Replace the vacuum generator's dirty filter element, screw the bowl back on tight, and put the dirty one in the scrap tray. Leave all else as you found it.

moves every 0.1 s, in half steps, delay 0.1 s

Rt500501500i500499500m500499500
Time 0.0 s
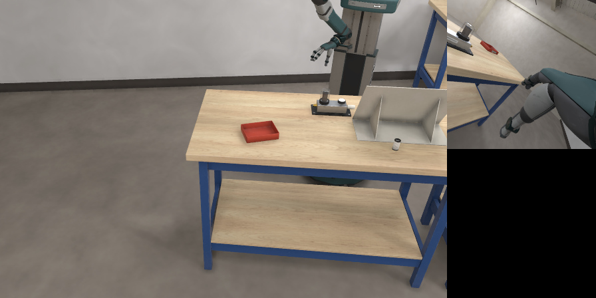C536 R638757825461588472423453457096t515488623i521606624m504606625e626661822

R503496491500496498500t500510501i500490501m500489500
R506492475499492496500t500509503i500494502m500496501
R510482448499484494500t500507501i500494501m500496500
R515472417499474492500t500504501i500498500m500499500
R519464394498470488500t500516501i500489501m500494500
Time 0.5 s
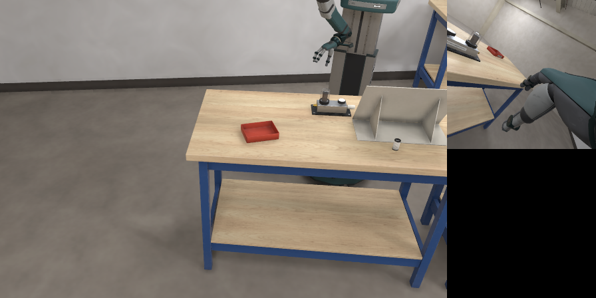C536 R640753814469589467427456448085t515498625i521596626m504599626e631652812

R523460381498470486500t500500499i500499499m500496499
R525458376500472486500t500507501i500496501m500497500
R526456374499476484500t501518499i500488500m500492500
R526456374501478484500t500495499i500502499m500501500
R526458374502480486500m500502500
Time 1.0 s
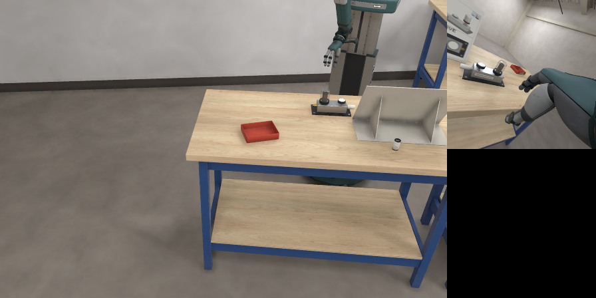C536 R647743780490592462436465431060t516514626i521585627m504591626e651622796

R533456377502482486500i500510499
R544452383504484485500
R565448398506484485500
R586448417505482483500
R602448443508482485500
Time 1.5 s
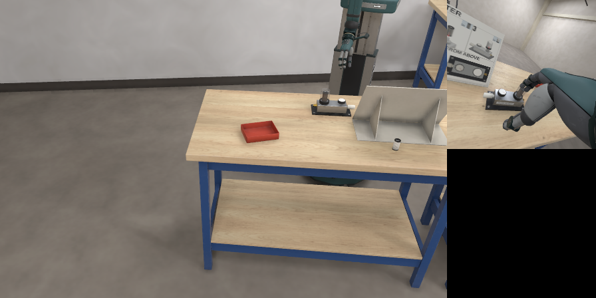C536 R663730751509594466444477421082t515499624i521595626m504595625e672600796

R615450471508482485500
R625454494508480487500
R629458511508478489500
R629460520508478489500
R629462522508478489500
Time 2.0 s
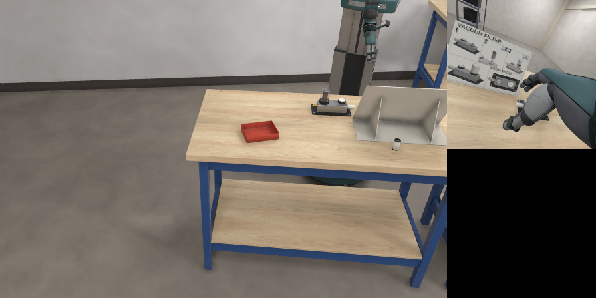C536 R695717750525594477458489410082t515498624i521595626m504595625e692585803

R629462522509478491500
R631460521511476490500
R633460521511476492500
R633460521511476492500
R631462521511478494500
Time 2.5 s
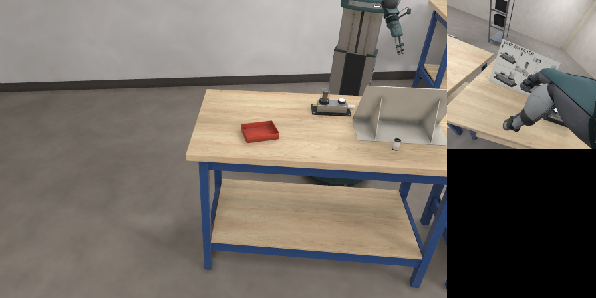C536 R729707756535593492478500403082t515498624i521595626m504595625e708575815

R631462523511478494500
R633460523511478494500
R635460523512480496500
R629462522512482496500
R621464521512484498500
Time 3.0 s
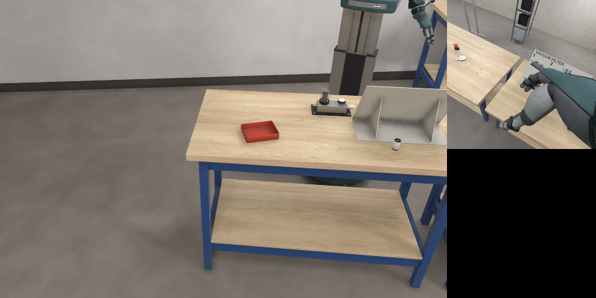C536 R763696762539592509497511401082t515498624i521595626m504595625e719570826

R598472519510486498500
R567482513506492499500
R538492508
R517496503
hold
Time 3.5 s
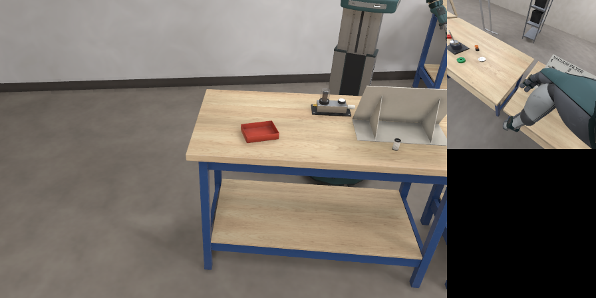C536 R779691765538591517503517401082t515498624i521595626m504595625e723570829

R502500502500500500500
hold
hold
hold
R498500500 B500500497
B500500488
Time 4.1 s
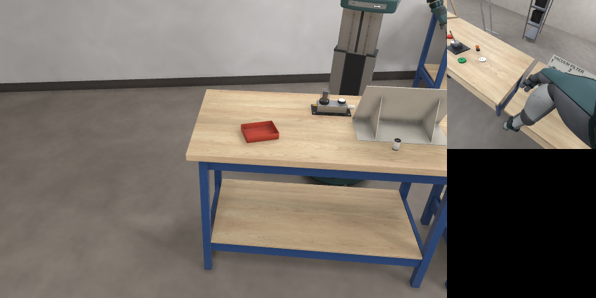C536 R779692765539591517503517402082t515498624i521595626m504595625e723570829

B500500476
R498500498 B500500464
B500500453
B500500444
R498500500 B500500436
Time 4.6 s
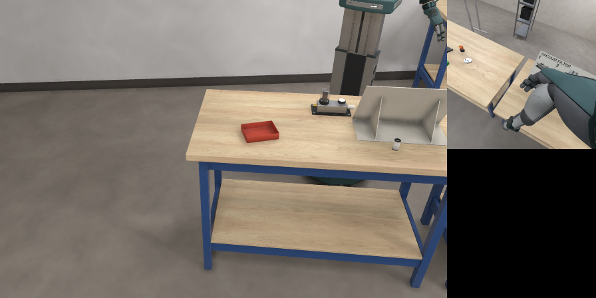C536 R761692755541591511489517402082t515498624i521595626m504595625e715570826

B500500430
B500500425
R498498500 B500500423
B500500423
B500500424
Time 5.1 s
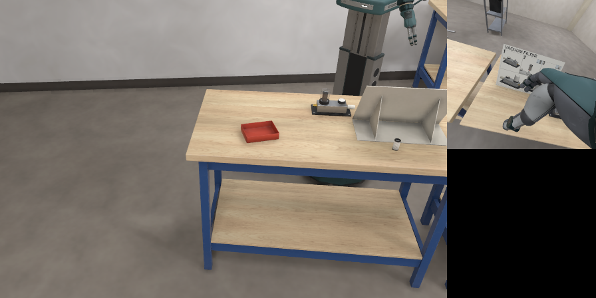C536 R724691744542591499462517409082t515498624i521595626m504595625e700570825

B500500426
B500500431
B500500438
R500500500 B500500447
B500500457
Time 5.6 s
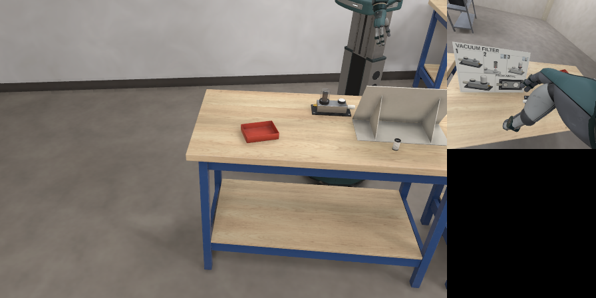C536 R690691743541591489441517421082t515498624i521595626m504595625e687570827

B500500467
R502500500 B500500478
B500500489
B505500498
B516500501
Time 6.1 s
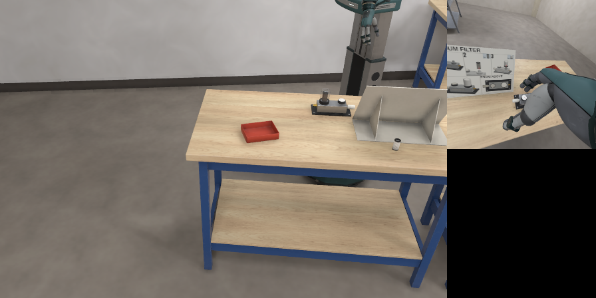C536 R680691744540591486435517426082t515498624i521595626m504595625e682570828

B529500501
R491502497 B541500500
B551500500
B558500500
R500500500 B561500500
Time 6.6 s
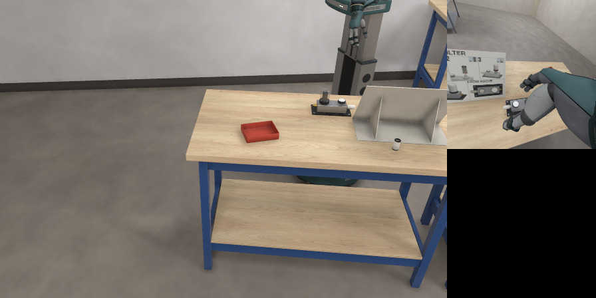C536 R658692735540591486435517426082t515498624i521595626m504595625e661570820

B562500500
B559500500
B555500500
B547500500
B535500499
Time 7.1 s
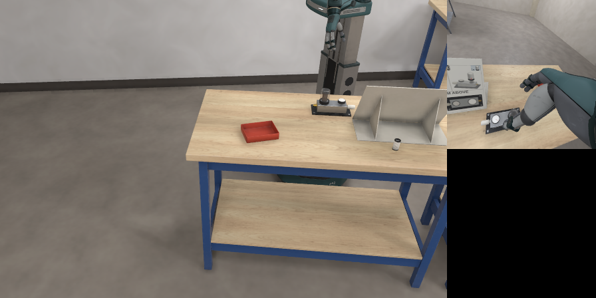C536 R629692724540591486435517426082t515498624i521595626m504595625e632570809

B523500499
B510500500
hold
hold
hold
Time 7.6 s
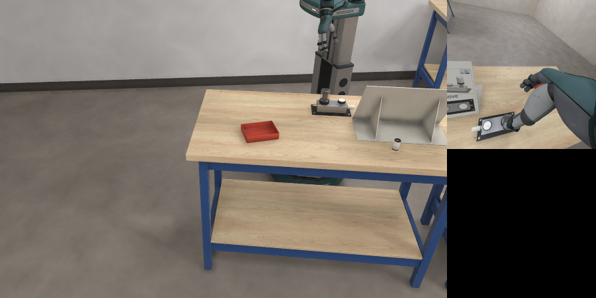C536 R624691722540591486435517426082t515498624i521595626m504595625e627570807

hold
hold
hold
hold
hold
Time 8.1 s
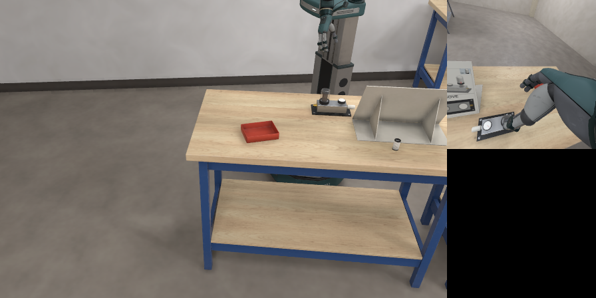C536 R624691722540591486435517426082t515498624i521595626m504595625e627570807

hold
R498500500505510493500
R498500500512522484500
R498502500522542474500
R496504501533560464500
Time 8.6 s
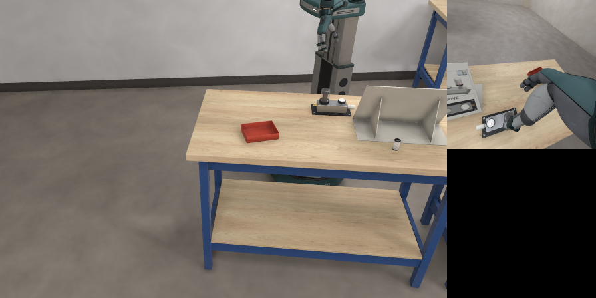C536 R624692722548587486426531440082t515498624i521595626m504595625e626571806

R496504501539572465500
R498504500542576469500
R500502502541576475500
R500502502538570484500
R500500502529552491500
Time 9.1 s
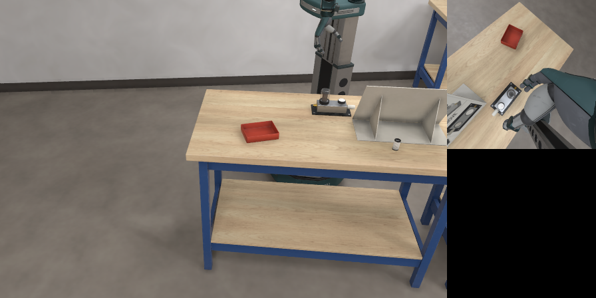C536 R624692722558579479422561513082t515498624i521595626m504595625e626575800

R500500502520534497500
R502500500510516498500
hold
R500500500
hold
hold
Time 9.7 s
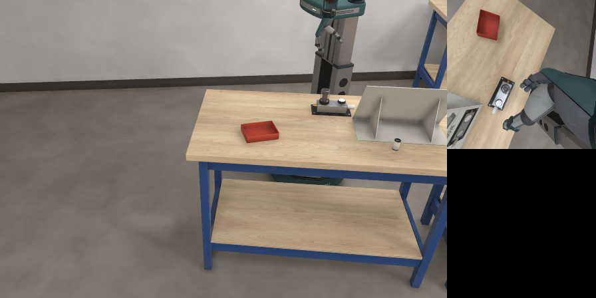C536 R625692722556580477426560531082t515498624i521595626m504595625e626577797

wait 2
R500502500
R500512500e500512500
R500524502e500524502
R500536502e500536502
R500544500e500542498
R500552500e499546494
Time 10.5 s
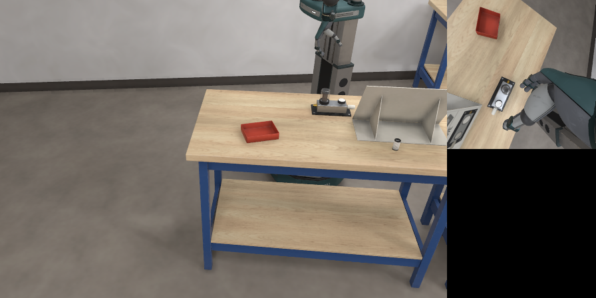C536 R625699723556580477426560531082t515498624i521595626m504595625e626585797

R500546500e499544496
R500540500e500540500
R500540500e500540500
R500540500e500540500
R498538500e500540502
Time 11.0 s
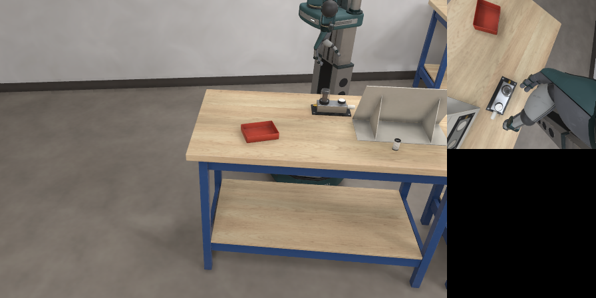C536 R625711722556580477426560531082t515498624i521595626m504595625e626596796

R498542500e500542500
R500542502e500542500
R500540500e500540502
R500538500e500540502
R500540500e500540500
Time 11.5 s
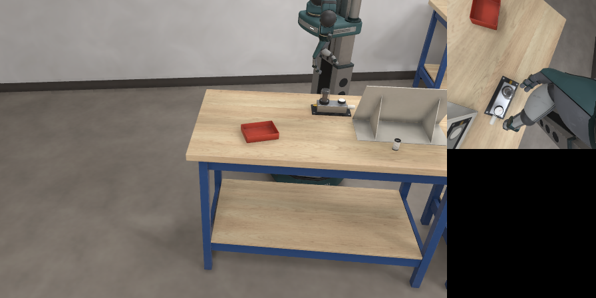C536 R625722722556580477426560531082t515498624i521595626m504595625e626607797

R500540502e500540500
R500538500e500540502
R500530500e501538506
R500518500e501526506
hold
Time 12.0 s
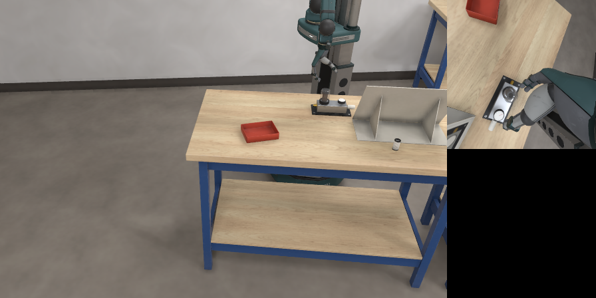C536 R625732722556580477426560531082t515498624i521595626m504595625e626617797

hold
hold
hold
hold
R500506502500510500500t500501500
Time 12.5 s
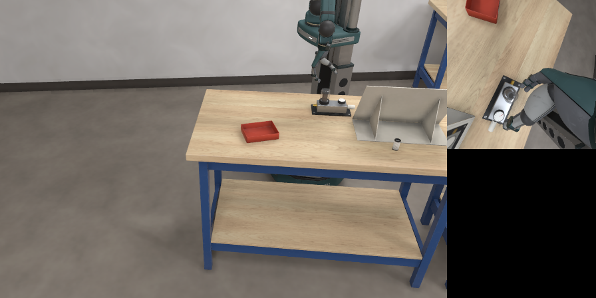C536 R625732722556580477426560531082t515498624i521595626m504595625e626617797

R503512504500524500500t500509501i500495501m500497500
R507522503500544500500t500503500i500497500
R509532503500560500500t500510501i500495501m500497500
R509544505500564500500t500498499i500500499m500499500
R507550505500562500500t500506500i500498500m500497500
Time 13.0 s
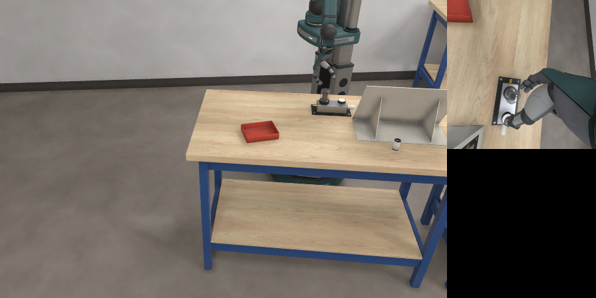C536 R626740722541580456446560559070t515506625i521591626m504592625e628619795

R507552503500556500500t500495499i500502499m500500499
R505556503500550500500m500501500
R505556503500548500500m500501500
R504552501500544500500
R504540501500534500500
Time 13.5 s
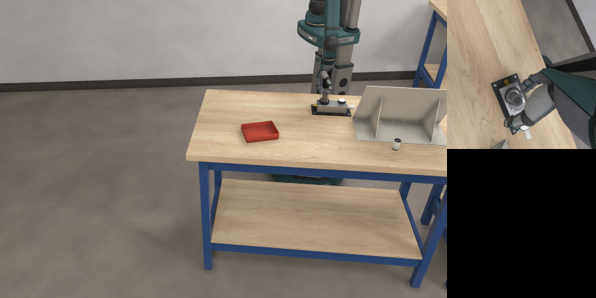C536 R626754722516580442479560577076t515502624i521593625m504592625e630627788

R502526502500524500500
R500512502
hold
R498500500500500500500
R500500500
hold
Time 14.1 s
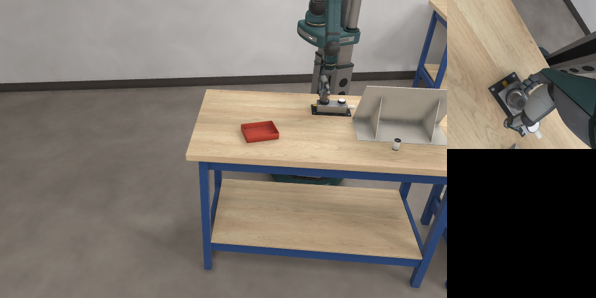C536 R626758722510580441487560579076t515502624i521593625m504592625e630629786

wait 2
Rt500506500i500495500m500495500
hold
Rt500506500i500495500m500495500
Rt500506500i500499500m500495500
Rt500505500m500495500
Rt500505500i500496500m500498500
Rt501518499i500487500m500494499
Rt502530495i499479498m500489498
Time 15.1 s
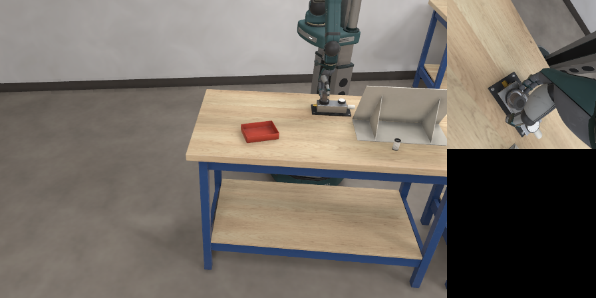C536 R626758723510580441487560579064t515509624i521588625m504587626e630629786

R498500500500494500500t502534494i499477498m500487498
R496502501498484500500t502535492i500478497m501484497
R496502501496474501500i500478497
R494502501496466499500t500534492
R492502499496458499500t497533492
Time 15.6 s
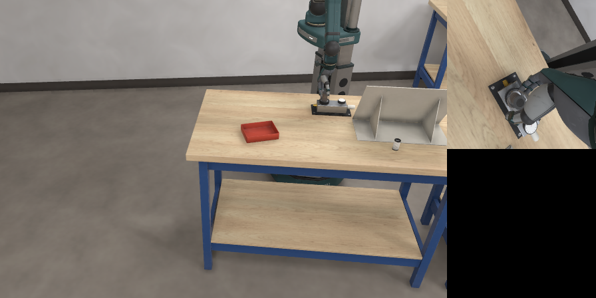C536 R627758722518581444477558578057t519512624i520584625m503585625e630629786

R490502500494450499500
R489502498494436499500
R489502496494418499500
R491502493494404499500
R492502491492400499500
